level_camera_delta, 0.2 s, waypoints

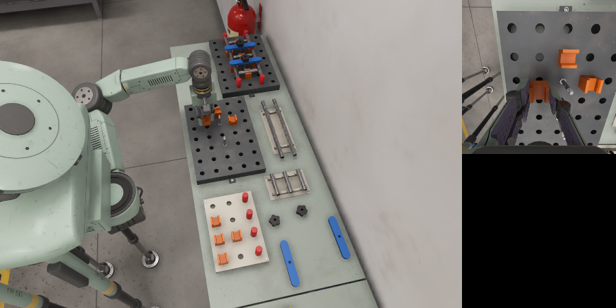R -95 917 761, 0 100 -1, 98 0 21, 29. Base. Camera 1006, 0 84 55, 100 0 0

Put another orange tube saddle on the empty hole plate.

R501508501500500500472
